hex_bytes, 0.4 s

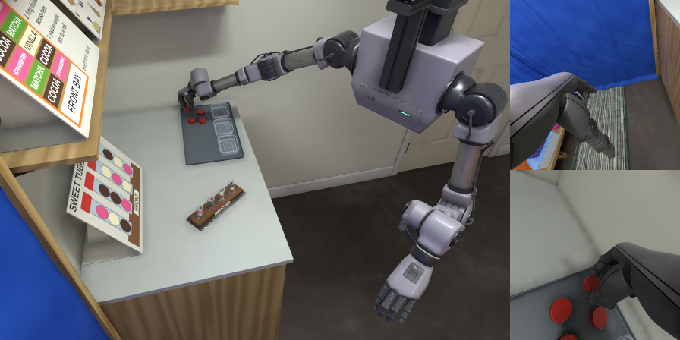R -324 994 1456, 0 100 0, -74 0 68, 26, tips 14 26 124, 22 67 126, 5 68 125, -11 40 60, -27 38 55. L 354 886 449, 0 100 0, 72 0 69, 96, tips 15 12 123, 26 -105 124, 5 -106 125, -16 -106 122, -40 -102 103. Base. Camera 1040, 0 70 72, 100 0 0

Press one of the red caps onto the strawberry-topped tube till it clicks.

88A73A76C800800800E138008008008008008008008008007FF80D7E28008067ED800800800800800800000800800800800800800800800800800800800800800800800800800
